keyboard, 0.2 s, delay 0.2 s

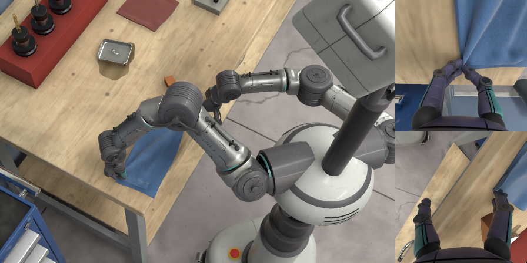R 86 1442 803, -37 93 -6, -89 -37 -27, 83, tips 0 -50 96, 8 49 97, -8 50 97. L -134 1415 611, 0 100 0, 85 0 -53, 0, tips 0 5 98, 8 -3 99, -8 -3 97. Camera 2334, 5 88 47, 100 -5 0

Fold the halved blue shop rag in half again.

R> x10
